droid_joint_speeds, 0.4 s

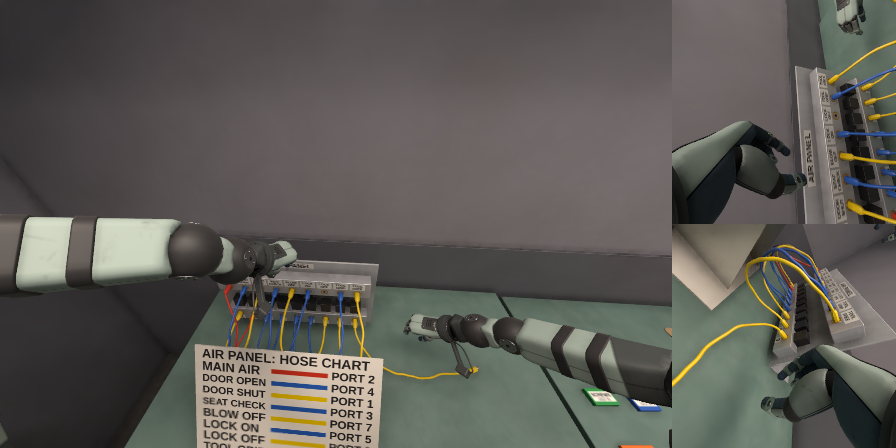R joints 99 50 44 99 6 -7 -117, 521 -185 940, 27 3 -96, 30 95 11, 17, tips 13 19 105, 13 60 105, 6 37 62, -8 34 55. L joints 155 36 41 128 43 11 -55, 498 179 1204, 35 32 -88, -77 63 -7, 17, tips 12 -19 105, 13 -60 105, 5 -36 62, -8 -34 55. Torso joints 848. Base. Camera 142 9 1598, 81 9 -58, 11 -99 0

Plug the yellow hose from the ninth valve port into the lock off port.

[0.06, 0.21, -0.07, 0.08, 0.03, 0.13, 0.11, 0.79, 0.000, 0.000, 0.000, 0.000, 0.000, 0.000, 0.000, 0.000, 0.000, 0.000, 0.000, 0.000, 0.00, 0.00, 0.00, 0.00, 0.00, 0.00, 0.00, 0.78, 0.000, 0.000, 0.000, 0.000, 0.000, 0.000, 0.000, 0.000, 0.000, 0.000, 0.000, 0.000, 0.000, 0.000, 0.000, 0.000]
